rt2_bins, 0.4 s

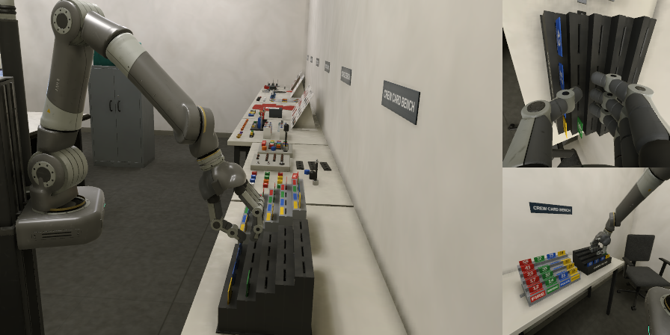R 507 -313 148, 43 -15 -89, 84 -30 45, 12, tips 0 -19 176, 30 16 178, 0 16 178, -30 16 178. Base. Camera 248 -1273 567, 26 93 -26, 97 -26 2

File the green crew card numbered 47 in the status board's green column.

0 109 53 132 128 128 128 235 128 128 128 128 128 128 128 128 128 128 128 128 128 128 128
